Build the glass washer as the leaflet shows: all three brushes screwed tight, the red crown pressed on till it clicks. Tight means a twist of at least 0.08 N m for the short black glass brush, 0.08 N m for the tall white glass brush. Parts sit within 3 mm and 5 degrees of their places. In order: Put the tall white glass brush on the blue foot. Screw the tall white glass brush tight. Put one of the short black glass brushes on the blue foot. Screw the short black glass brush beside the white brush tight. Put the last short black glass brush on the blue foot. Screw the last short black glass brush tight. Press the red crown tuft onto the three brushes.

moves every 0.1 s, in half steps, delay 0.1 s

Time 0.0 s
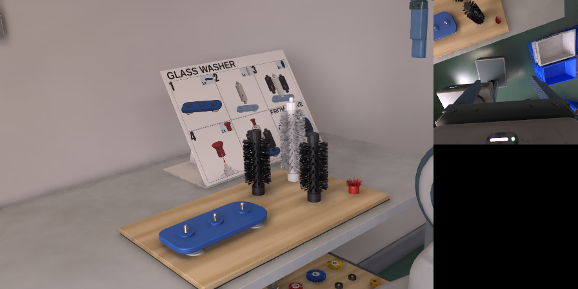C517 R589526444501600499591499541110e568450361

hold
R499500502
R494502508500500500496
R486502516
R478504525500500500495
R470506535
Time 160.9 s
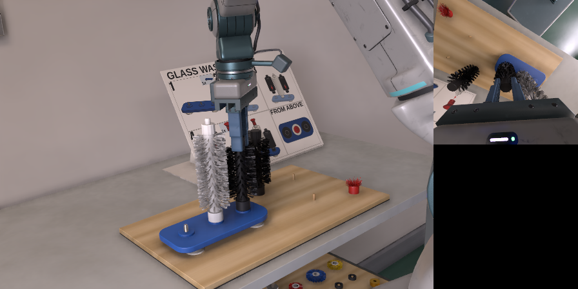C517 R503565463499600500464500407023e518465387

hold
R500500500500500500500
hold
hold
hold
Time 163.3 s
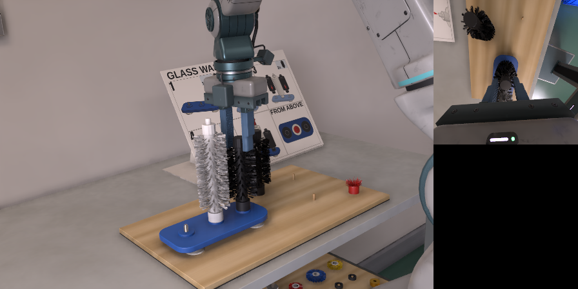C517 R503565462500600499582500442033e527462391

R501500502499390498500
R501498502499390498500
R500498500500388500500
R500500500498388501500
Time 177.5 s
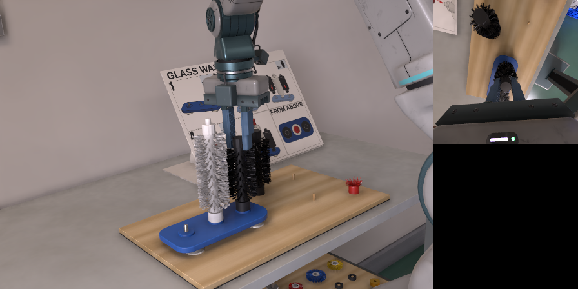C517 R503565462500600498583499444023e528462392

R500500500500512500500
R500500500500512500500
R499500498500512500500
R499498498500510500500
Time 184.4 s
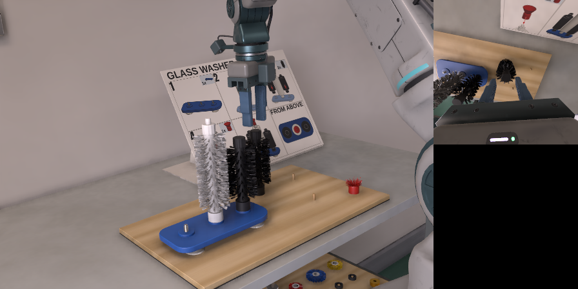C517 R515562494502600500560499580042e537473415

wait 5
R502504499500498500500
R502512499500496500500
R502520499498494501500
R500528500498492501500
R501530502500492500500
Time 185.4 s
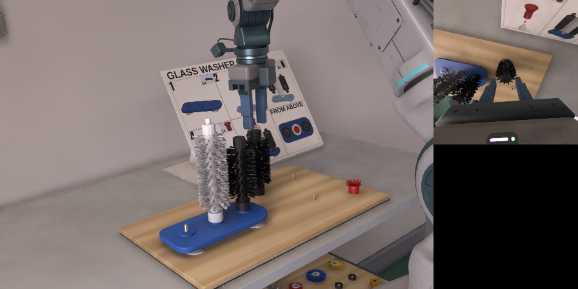C517 R515565494501600499558500582042e537474417

R502528501500492500500
R502524499500492500500
R501518502500494500500
hold
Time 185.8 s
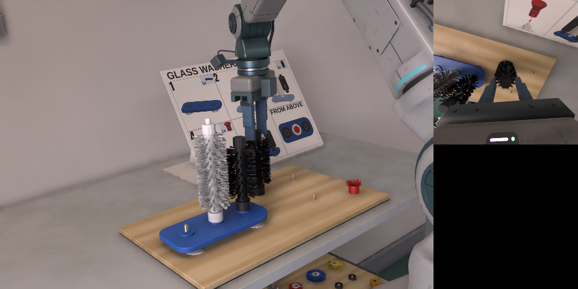C517 R515570494501600499553500585042e537475418

hold
hold
hold
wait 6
R499502498500500500490
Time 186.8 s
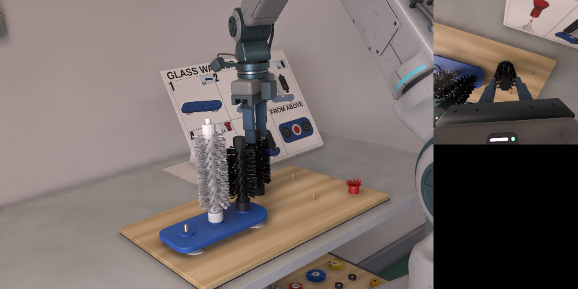C517 R515571495502600500552500585042e537475419

hold
hold
R500500500502500499468
hold
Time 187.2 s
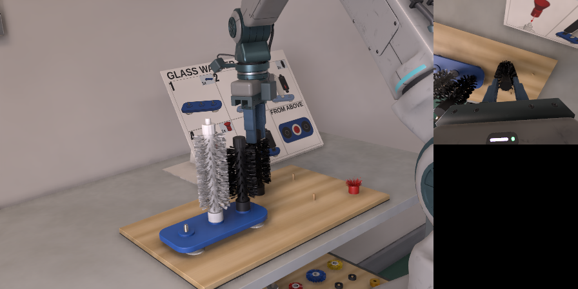C517 R515571494502600500552500585023e536475418

R500500500500500500500
R501500502
hold
hold
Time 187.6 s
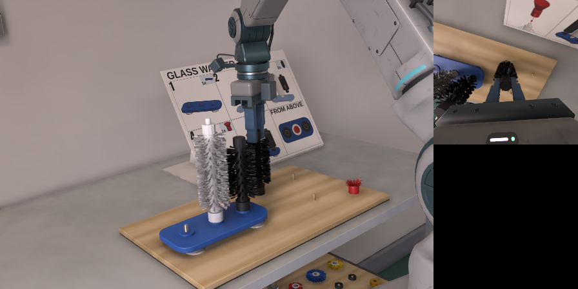C517 R515571494502600500552499585023e536475419

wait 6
R500498500
hold
R500496500
R500496500
R500494500
R500492500
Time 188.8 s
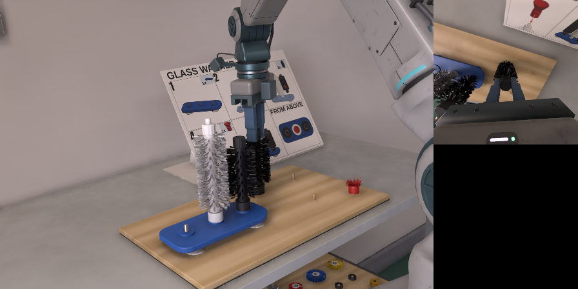C517 R515571494502600500552499585023e537475418

R500490500
R500490500
R500490500
R500490500
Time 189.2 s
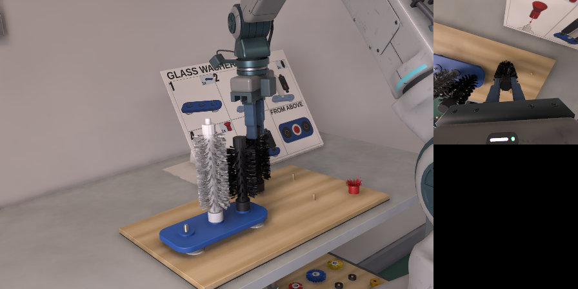C517 R515569494502600500552499585023e537475418

R500490500
R500490500
R500492500
hold
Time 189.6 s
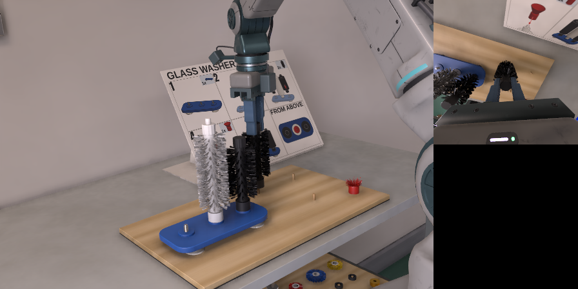C517 R515567495502600500552499585023e537474417

hold
hold
R499496498
R499494498
R500488500
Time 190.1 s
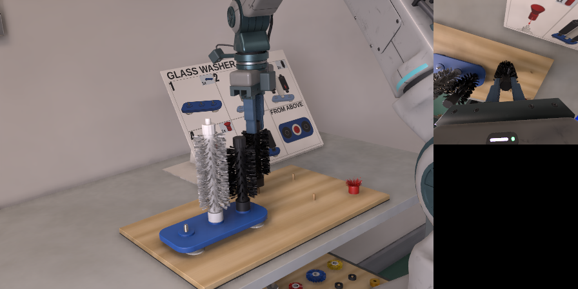C517 R515566494502600500552499585023e537474417

R500482500500498500500
R498476499500494500500
R492474494500490500500
R483474490500484500500
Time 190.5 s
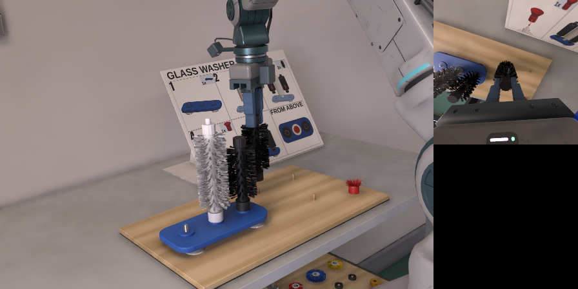C517 R514562494502600500549499587023e538473416

R471476487500478500500
R462480484500472500500
R457484479500468500500e485494485
R451488474500464500500
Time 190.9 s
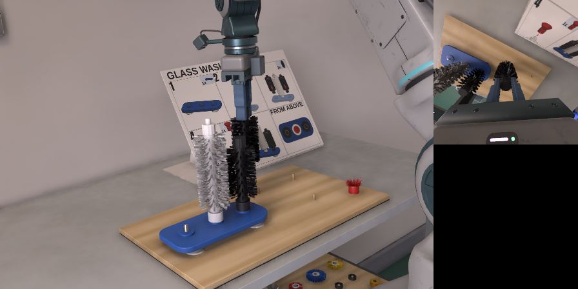C517 R507558491502600500532499595023e536471413

R446492472500464500500
R447496473500464500500
R447498475500464500500
R447498475500462500500
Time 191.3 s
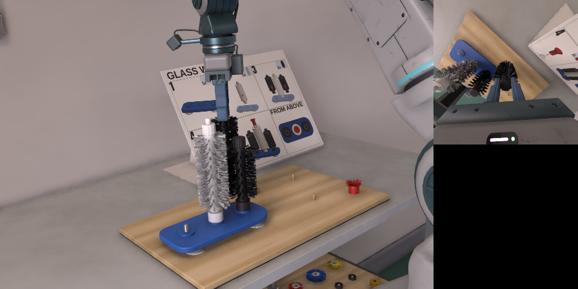C517 R497556486502600501509499600023e534471411

R445498474500462500500
R445498474500464500500
R447498473500464500500
R446498472499464502500
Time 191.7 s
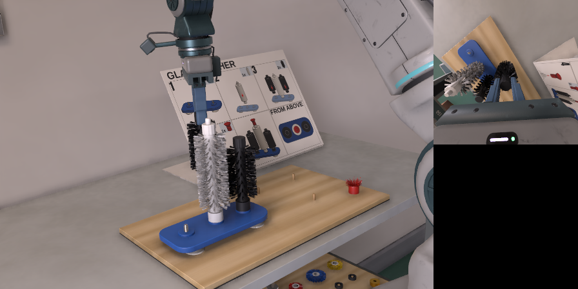C517 R486556481502600501482499598023e531471410

R446496470501464502500
R448496469500464500500
R445496468500462500500
R450498468500462500500
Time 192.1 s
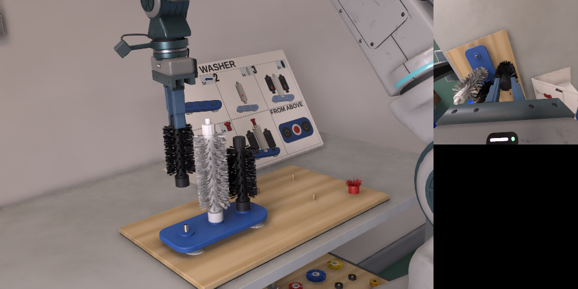C517 R473556474501600501454499589023e527472409

R453496465500464500500
R461496457500464500500
R469496449500464500500
R489498445500464500500
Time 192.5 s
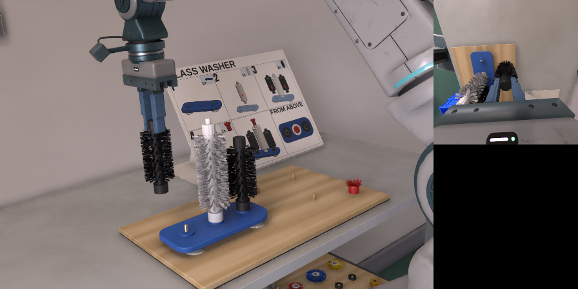C517 R464555466501600502432499573023e525471406

R507498444500462500500
R525498449498462501500
R535496455498464501500
R540500458500466500500
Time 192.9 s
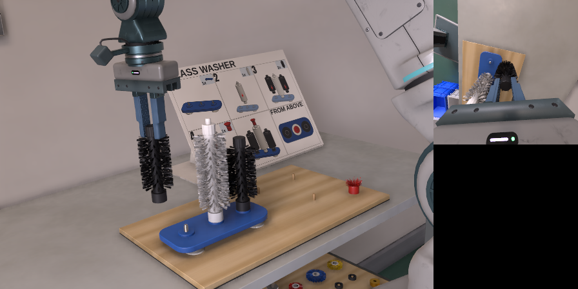C517 R468555455500600501415499552023e531465401

R541502459500466500500
R536504465500470500500
R532506472500474500500
R525510476500480500500
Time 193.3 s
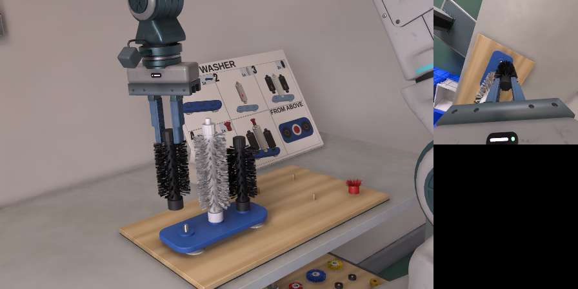C517 R475556448499600502405499533023e537460395

R517514481500486500500
R507516490
R501518498
R500514500
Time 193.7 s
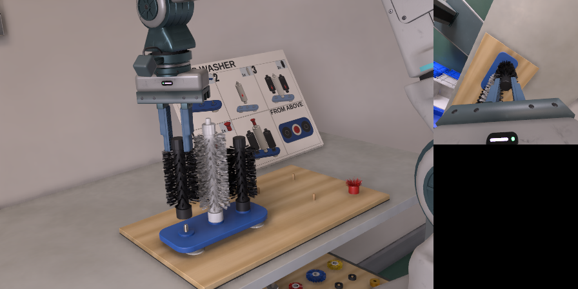C517 R477558445499600502404499527023e538460394

R500508500
hold
hold
R500500500
hold
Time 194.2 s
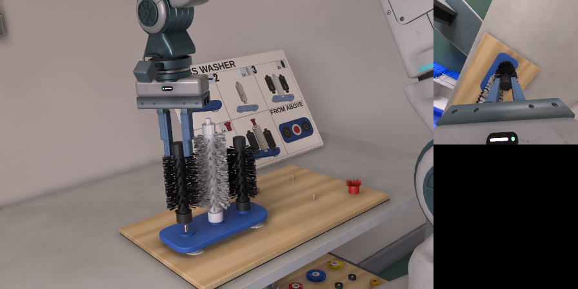C517 R477560445499600502404499527023e538460395

hold
R500500500
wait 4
R502502499
hold
R502504501
R502504501
R502504499
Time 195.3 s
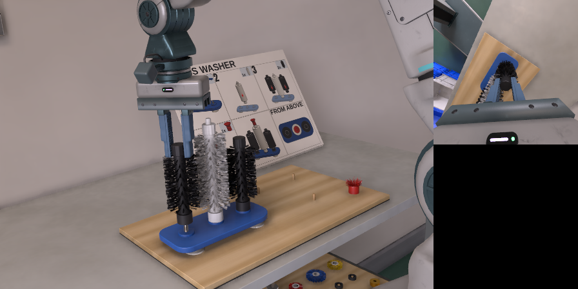C517 R477561445499600502404499527023e538460395

R500504500
R500504500
R501504502
R500504500
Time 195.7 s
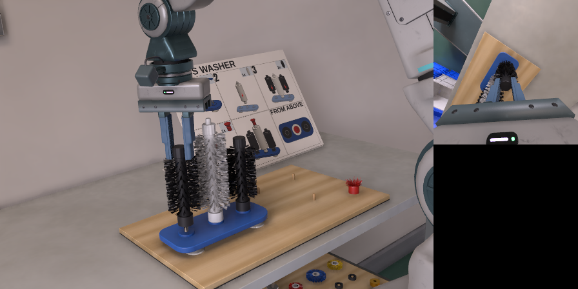C517 R477562445499600502404499527023e537460395

hold
R500502500
R500502500
R500504500
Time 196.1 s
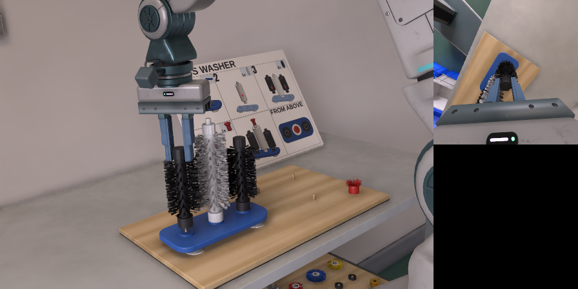C517 R477562445499600502404499527023e537461396

R500504500
R500504500
hold
R500502500
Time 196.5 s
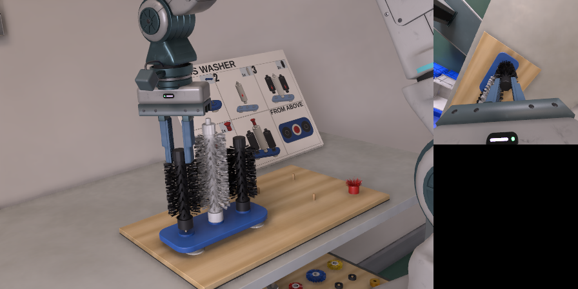C517 R477563445499600502404499527023e537461396

R502502499
R502502499
R500502500
hold
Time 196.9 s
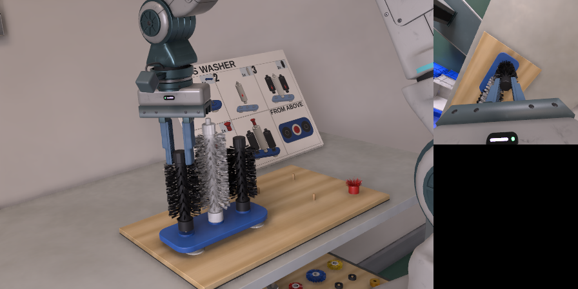C517 R477564445499600502404499527023e537461396

R500502500499500498500
R500498500500500500500
R502498499
hold
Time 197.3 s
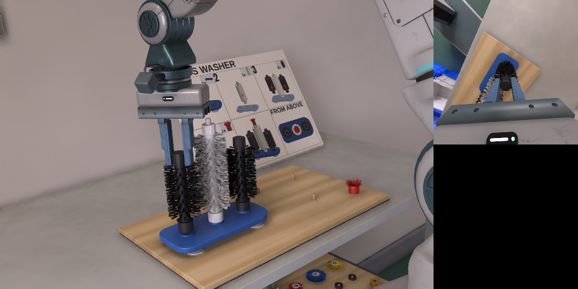C517 R477564445500600502404499527023e536461396

hold
hold
hold
R502498501
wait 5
R502498501500516500504
R502498501500536500500
R502498501500552500500
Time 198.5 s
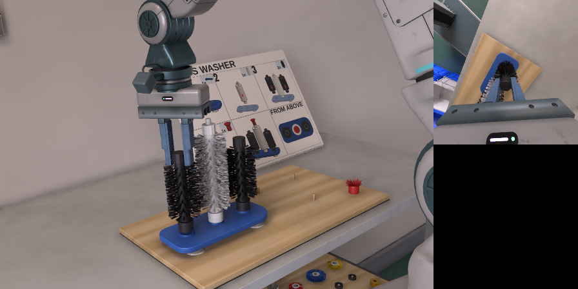C517 R477564445500600501407499538023e536461396

R502498501500562500500
R502498501500572500500
R502498501500582500500
R502498499500586500500
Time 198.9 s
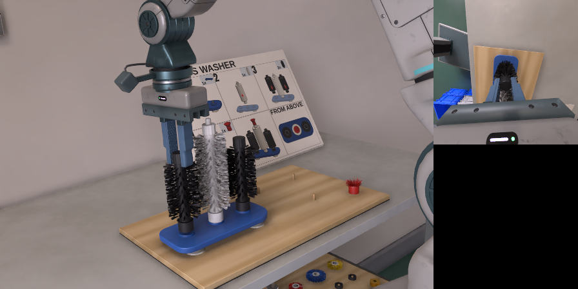C517 R478564445500600501437499577023e534461394

R502498499500588500500
R502500499500588500500
R502500499500586500500
R502500499500586500500
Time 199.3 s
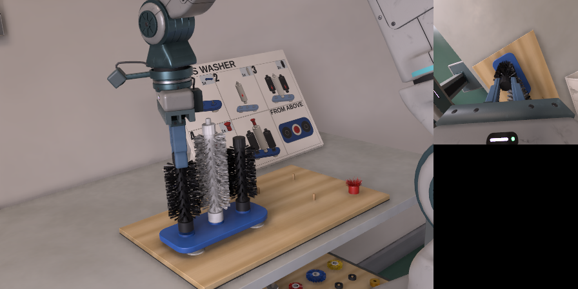C517 R479564444501600501486499599023e533460392

R502500499500586500500
R502500499500586500500
R502500499500586500500
R502500499500586500500
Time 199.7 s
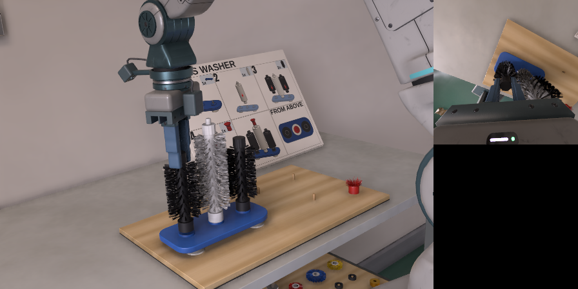C517 R479564443501600500546499589023e530460390

R502500499500586500500
R502500499500586500500
R502500499500586500500
R502500499500586500500
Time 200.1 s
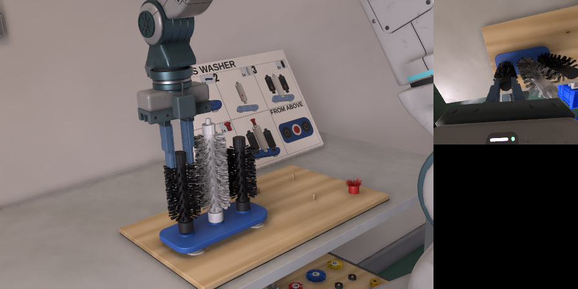C517 R478564442501600499592499538023e528460387

R502498499500586500500
R502500499500586500500
R500500500500586500500
R501500502500586500500
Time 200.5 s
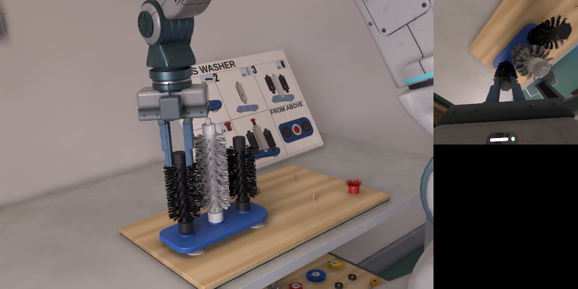C517 R478564442500600499597499477023e525461385

R500500500500586500500
R500500500500586500500
R500500500500584500500e479504485
R500500500500578500500
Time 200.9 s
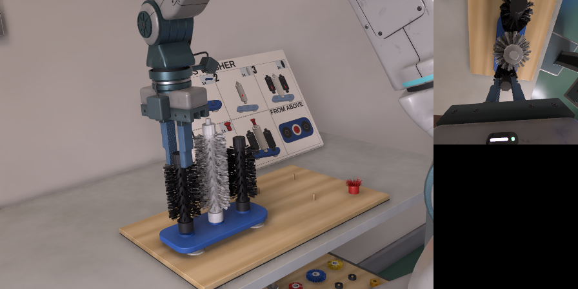C517 R477564442499600499572499430023e523461383

R501500502500568500500
R501500502500556500500
R501500502500544500500
R501500502500526500500
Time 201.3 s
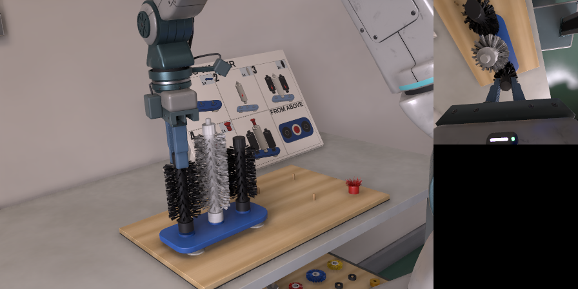C517 R476564443499600499530499404023e520462380

hold
hold
R500500500500500500514
R500500500500500500510
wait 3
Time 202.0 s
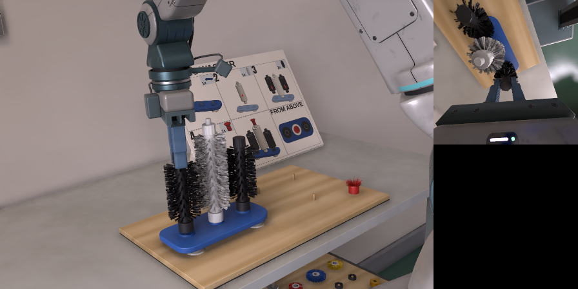C517 R476564443499600499525499403023e519462380

hold
R502500499500496500500
R502500499500478500500
R500500500500456500500
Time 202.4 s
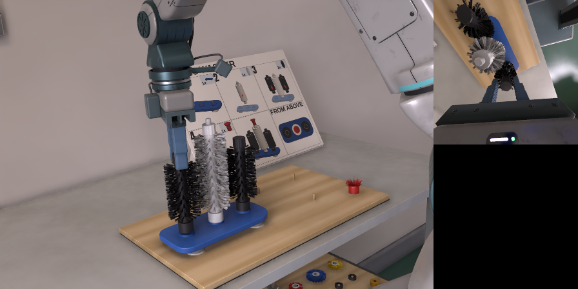C517 R476564443499600499526499403033e519462380

R501500502500436500500
R501500502500422500500
R500500500500408500500
R500500500500396500500
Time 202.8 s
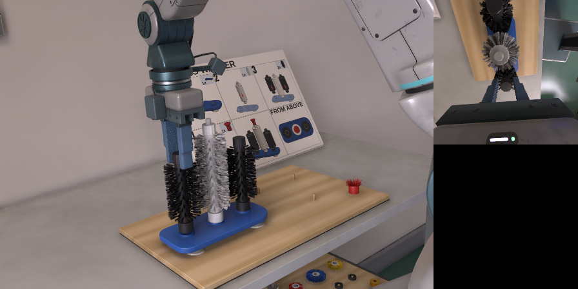C517 R477565442500600498569499428033e522461383

R500500500500390500500
R500500500500390500500
R500500500500390500500
R502500499500388500500
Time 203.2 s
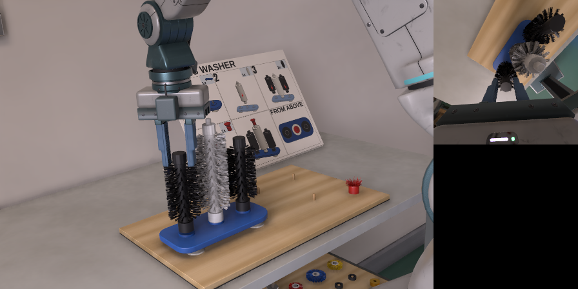C517 R478565442501600499600499498033e526461386

R502500499500388500500
R502500499500390500500
R500500500500390500500
R501500502500390500500
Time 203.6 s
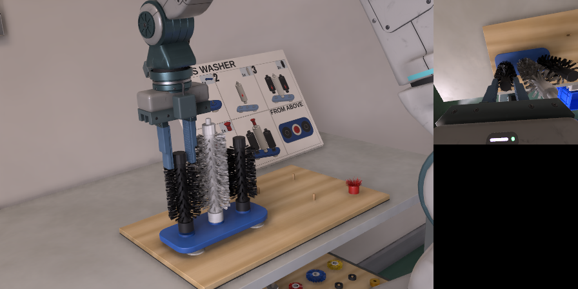C517 R479565443501600500578499563033e529460388

R501500502500390500500
R500500500500390500500
R500498500500388500500
R502498499500388500500
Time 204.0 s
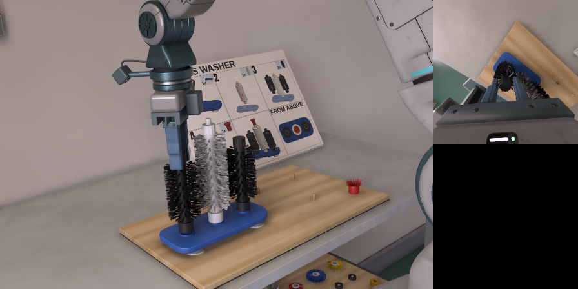C517 R479564444501600501499499600033e533460392

R500500500500390500500
R500500500500392500500e509502510
R500500500500400500500
R500500500500412500500
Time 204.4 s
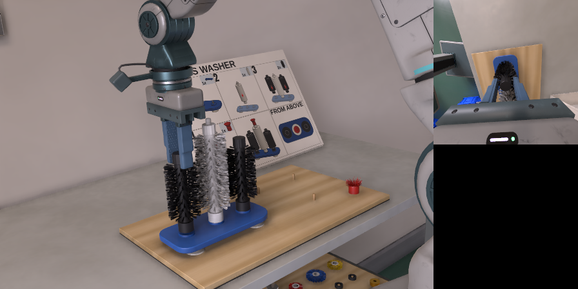C517 R478564445500600501429499570033e535461395

R500500500500428500500
R500500500500442500500
R500500500500466500500
hold
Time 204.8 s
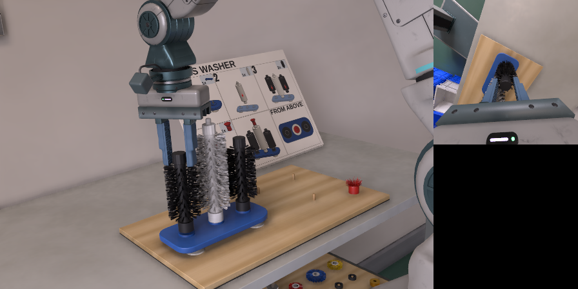C517 R477564445500600501404499528033e537461397

hold
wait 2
R499500498
R499500498500500500494
hold
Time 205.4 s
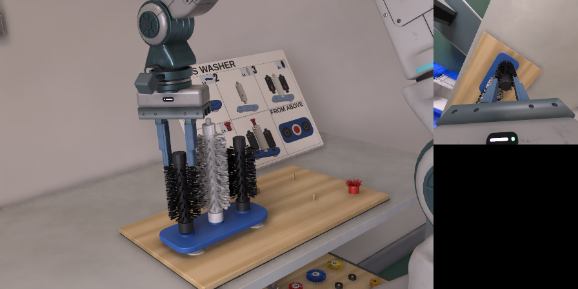C517 R477564445500600501404499527033e537461397

R500498500500500500494
hold
R500498500500500500494
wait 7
R500496500500516500500
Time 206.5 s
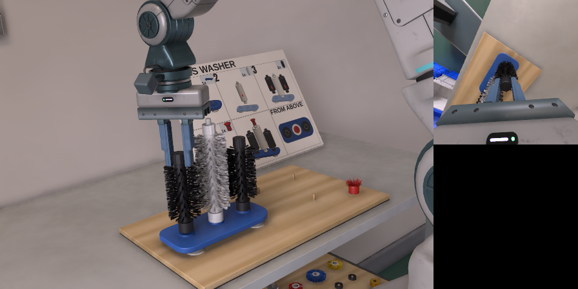C517 R477564445500600501404499527023e537461397

R500496500500536500500
R500498500500552500500
R500498500500560500500
R500498500500572500500
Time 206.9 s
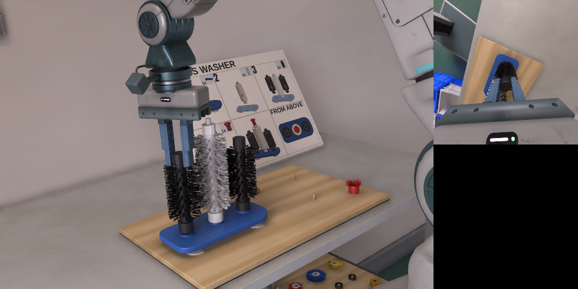C517 R477564445500600501414499552023e535461395

R500498500500580500500
R500498500500586500500
R500498500500586500500
R500498500500586500500
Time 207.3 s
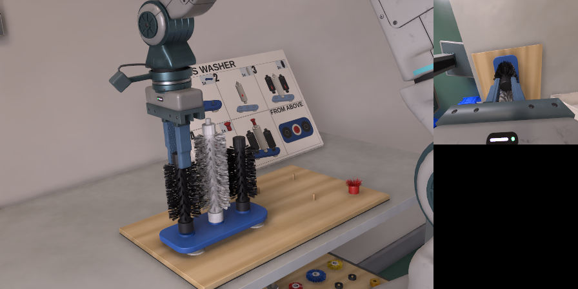C517 R478565445501600501450500587023e534461394

R502496499500586500500
R500496500500586500500
R500498500500586500500
R500498500500586500500
